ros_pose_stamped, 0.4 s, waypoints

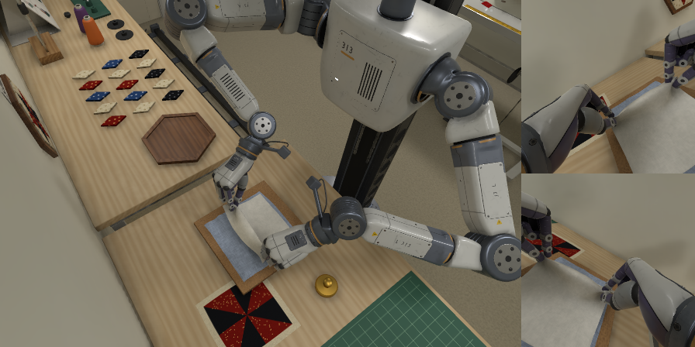R 521 -36 70, 29 24 -93, 95 -1 30, 0, tips 13 36 125, 17 51 125, 6 45 63, -10 43 56, -22 42 51. L 541 120 70, 21 -31 -93, -93 24 -29, 0, tips 15 -37 126, 18 -52 126, 6 -45 63, -10 -43 56, -22 -42 51. Base. Camera 776 359 859, -39 -44 -81, -75 67 0
right_pose: {position: {x: 0.5210, y: -0.0356, z: 0.0698}, orientation: {x: 0.685, y: 0.702, z: 0.192, w: 0.020}}
right_gripper: {position: 0.0000}
right_thumb: {thumb_x: 0.0135, thumb_y: 0.0362, thumb_z: 0.1251}
right_index: {index_x: 0.0169, index_y: 0.0506, index_z: 0.1254}
right_middle: {middle_x: 0.0064, middle_y: 0.0449, middle_z: 0.0626}
right_ring: {ring_x: -0.0105, ring_y: 0.0431, ring_z: 0.0560}
right_little: {little_x: -0.0218, little_y: 0.0417, little_z: 0.0510}
left_pose: {position: {x: 0.5410, y: 0.1203, z: 0.0702}, orientation: {x: 0.586, y: -0.787, z: 0.193, w: 0.007}}
left_gripper: {position: 0.0000}
left_thumb: {thumb_x: 0.0155, thumb_y: -0.0373, thumb_z: 0.1258}
left_index: {index_x: 0.0176, index_y: -0.0517, index_z: 0.1258}
left_middle: {middle_x: 0.0061, middle_y: -0.0449, middle_z: 0.0627}
left_ring: {ring_x: -0.0104, ring_y: -0.0428, ring_z: 0.0560}
left_little: {little_x: -0.0218, little_y: -0.0417, little_z: 0.0510}
base: {forward: 0.0000, left: 0.0000, turn_left: 0.000}

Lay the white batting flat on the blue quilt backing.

right_pose: {position: {x: 0.5212, y: -0.0361, z: 0.0633}, orientation: {x: 0.687, y: 0.703, z: 0.183, w: 0.010}}
right_thumb: {thumb_x: 0.0162, thumb_y: 0.0546, thumb_z: 0.1188}
right_index: {index_x: 0.0195, index_y: 0.0348, index_z: 0.1190}
right_middle: {middle_x: 0.0064, middle_y: 0.0449, middle_z: 0.0625}
right_ring: {ring_x: -0.0107, ring_y: 0.0434, ring_z: 0.0559}
right_little: {little_x: -0.0214, little_y: 0.0417, little_z: 0.0510}
left_pose: {position: {x: 0.5406, y: 0.1197, z: 0.0627}, orientation: {x: 0.585, y: -0.787, z: 0.196, w: 0.002}}
left_gripper: {position: 0.0002}
left_thumb: {thumb_x: 0.0170, thumb_y: -0.0569, thumb_z: 0.1187}
left_index: {index_x: 0.0198, index_y: -0.0331, index_z: 0.1181}
left_middle: {middle_x: 0.0061, middle_y: -0.0446, middle_z: 0.0634}
left_ring: {ring_x: -0.0107, ring_y: -0.0431, ring_z: 0.0558}
left_little: {little_x: -0.0213, little_y: -0.0417, little_z: 0.0510}
